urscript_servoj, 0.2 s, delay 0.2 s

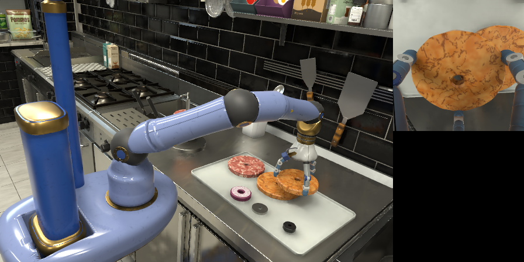R joints 57 59 58 73 -50 74 -53, 568 -256 91, 1 -1 -100, 59 81 0, 132, tips 0 -74 148, 64 36 147, -65 38 148. Torso joints 591. Base. Camera -312 -729 673, 59 69 -41, 78 -63 6
servoj([0.9923, 1.0254, 1.0178, 1.2736, -0.8673, 1.2836, -0.9220])
rq_move(18)
set_thumb([0.000, -0.074, 0.148])
set_index([0.064, 0.036, 0.147])
set_middle([-0.065, 0.038, 0.148])
set_torso([0.591])
set_base([0.000, 0.000, 0.0000])

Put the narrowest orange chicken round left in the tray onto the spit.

servoj([0.9653, 0.9068, 1.1168, 1.4526, -0.8241, 1.2923, -0.8644])
rq_move(45)
set_thumb([0.000, -0.038, 0.149])
set_index([0.015, 0.008, 0.144])
set_middle([-0.018, 0.011, 0.146])
set_torso([0.590])
